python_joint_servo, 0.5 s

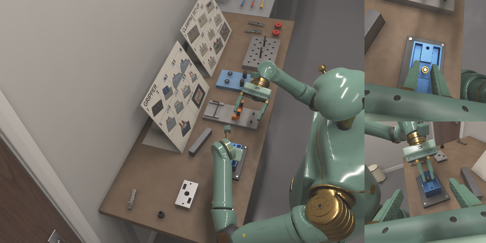R joints 10 36 14 126 -109 104 -79, 375 -204 165, 17 91 -38, 98 -18 1, 90. L joints 59 18 -63 108 -139 91 -45, 402 -68 67, -3 -59 -81, -100 5 0, 23. Torso joints 328. Base. Camera 244 732 1219, 27 -59 -76, -94 -33 -7
right.servo_j([0.167, 0.635, 0.241, 2.202, -1.902, 1.813, -1.372])
right.gripper.move(0.090)
left.servo_j([1.023, 0.312, -1.098, 1.883, -2.430, 1.594, -0.777])
left.gripper.move(0.023)
torso.move(0.328)
base.move(0.000, 0.000, 0.000)

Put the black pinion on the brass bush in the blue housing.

left.servo_j([1.053, 0.311, -1.089, 1.900, -2.420, 1.620, -0.758])
left.gripper.move(0.024)
